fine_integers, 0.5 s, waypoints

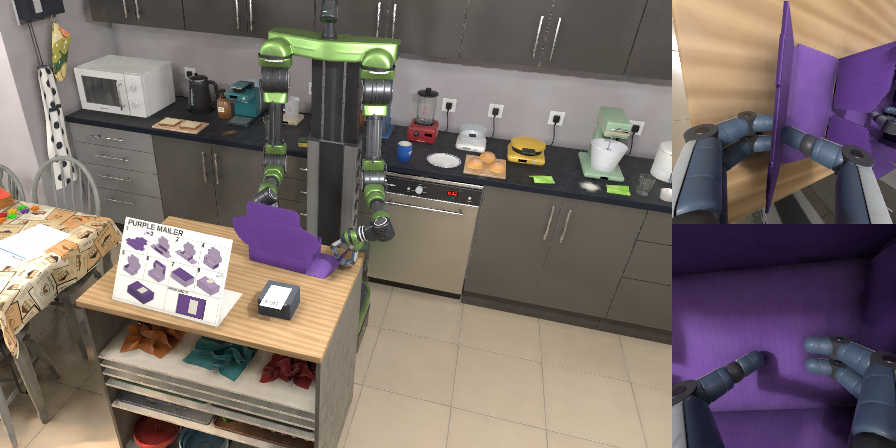R 522 -46 5, 21 0 -98, -6 -100 -2, 40, tips 0 -29 130, 12 28 131, -12 28 130. L 532 209 31, 18 -46 -87, -5 -89 45, 0, tips 0 4 128, 12 -12 130, -12 -11 130. Base. Camera 2192 637 1249, -82 -22 -52, -28 96 4
52196,-4619,525,-31132,976,-3248,3994,0,-2899,12992,1151,2766,13074,-1152,2843,12989,53245,20898,3096,26541,-135,2575,0,0,369,12810,1152,-1173,12991,-1152,-1124,12983,0,0,0

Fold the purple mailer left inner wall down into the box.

52028,-4696,-724,-30977,950,-3270,4636,0,-2946,13023,1151,2827,13080,-1152,4058,13887,53309,18036,6636,28427,-482,2901,0,0,-253,12356,1151,-695,12714,-1151,-559,12766,-1,-5,-4
